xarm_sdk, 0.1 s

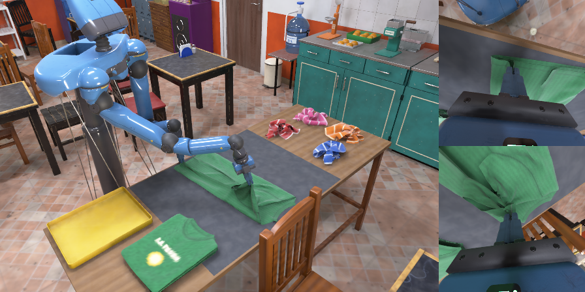R 775 -219 947, 31 -4 -95, 85 45 26, 4. L 348 23 850, 11 -8 -99, 57 82 0, 3. Base. Camera 911 -1441 1981, -18 81 -56, 98 20 -3
right.set_servo_cartesian([774.7, -218.9, 947.0, 164.8, 10.0, 115.4])
right.set_gripper_position(34)
left.set_servo_cartesian([347.9, 22.6, 849.6, -179.9, 8.0, 145.5])
left.set_gripper_position(23)
base.move(0.0, 0.0, 0.0)

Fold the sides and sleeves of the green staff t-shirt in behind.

right.set_servo_cartesian([774.2, -220.4, 946.5, 164.8, 10.0, 115.4])
right.set_gripper_position(49)
left.set_servo_cartesian([347.9, 22.5, 849.6, -179.9, 8.0, 145.5])
left.set_gripper_position(0)
base.move(0.0, -0.1, 0.0)
